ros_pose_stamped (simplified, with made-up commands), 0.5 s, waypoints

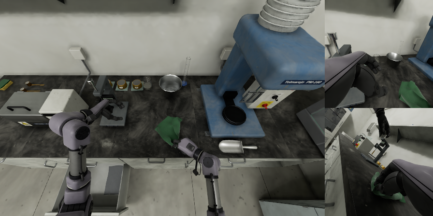R 446 -79 853, 36 43 -83, 51 65 56, 0, tips 12 46 123, 21 52 126, 5 54 125, -12 42 59, -27 38 53. L 540 201 1091, 11 -64 -76, -99 -7 -8, 47, tips 15 -16 125, 23 -77 125, 5 -78 125, -11 -40 66, -27 -38 59. Base. Head 0 57. Camera 230 0 1614, 54 0 -84, 0 -100 0
right_pose: {position: {x: 0.4464, y: -0.0789, z: 0.8527}, orientation: {x: 0.312, y: 0.904, z: 0.274, w: 0.105}}
right_gripper: {position: 0.0000}
right_thumb: {thumb_x: 0.0122, thumb_y: 0.0457, thumb_z: 0.1231}
right_index: {index_x: 0.0208, index_y: 0.0520, index_z: 0.1255}
right_middle: {middle_x: 0.0050, middle_y: 0.0539, middle_z: 0.1247}
right_ring: {ring_x: -0.0116, ring_y: 0.0421, ring_z: 0.0587}
right_little: {little_x: -0.0273, little_y: 0.0384, little_z: 0.0532}
left_pose: {position: {x: 0.5402, y: 0.2015, z: 1.0913}, orientation: {x: 0.677, y: -0.649, z: 0.278, w: 0.208}}
left_gripper: {position: 0.0468}
left_thumb: {thumb_x: 0.0151, thumb_y: -0.0159, thumb_z: 0.1245}
left_index: {index_x: 0.0232, index_y: -0.0774, index_z: 0.1251}
left_middle: {middle_x: 0.0050, middle_y: -0.0780, middle_z: 0.1254}
left_ring: {ring_x: -0.0113, ring_y: -0.0400, ring_z: 0.0661}
left_little: {little_x: -0.0270, little_y: -0.0376, little_z: 0.0594}
base: {forward: 0.0000, left: 0.0000, turn_left: 0.000}
head: {pan: -0.001, tilt: 1.002}

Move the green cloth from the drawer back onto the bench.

right_pose: {position: {x: 0.4464, y: -0.0788, z: 0.8527}, orientation: {x: 0.312, y: 0.903, z: 0.275, w: 0.105}}
right_gripper: {position: 0.0445}
right_thumb: {thumb_x: 0.0148, thumb_y: 0.0172, thumb_z: 0.1243}
right_index: {index_x: 0.0235, index_y: 0.0767, index_z: 0.1248}
right_middle: {middle_x: 0.0050, middle_y: 0.0764, middle_z: 0.1252}
right_ring: {ring_x: -0.0116, ring_y: 0.0401, ring_z: 0.0657}
right_little: {little_x: -0.0271, little_y: 0.0377, little_z: 0.0592}
left_pose: {position: {x: 0.5402, y: 0.2017, z: 1.0916}, orientation: {x: 0.677, y: -0.649, z: 0.278, w: 0.208}}
left_thumb: {thumb_x: 0.0149, thumb_y: -0.0151, thumb_z: 0.1246}
left_index: {index_x: 0.0231, index_y: -0.0782, index_z: 0.1248}
left_middle: {middle_x: 0.0050, middle_y: -0.0788, middle_z: 0.1251}
left_ring: {ring_x: -0.0116, ring_y: -0.0399, ring_z: 0.0662}
left_little: {little_x: -0.0266, little_y: -0.0377, little_z: 0.0595}
head: {pan: 0.001, tilt: 1.002}
